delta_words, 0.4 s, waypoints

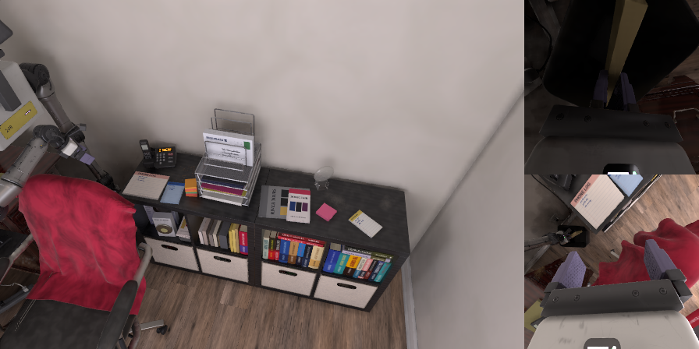R -745 972 1009, 43 87 24, 68 -14 -72, 94. L -916 1677 1313, 20 97 -13, -54 0 -84, 15. Base. Camera 2090, 1 73 68, 100 -1 0

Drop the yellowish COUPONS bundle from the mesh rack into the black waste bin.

R right 0 L right 0 open 25
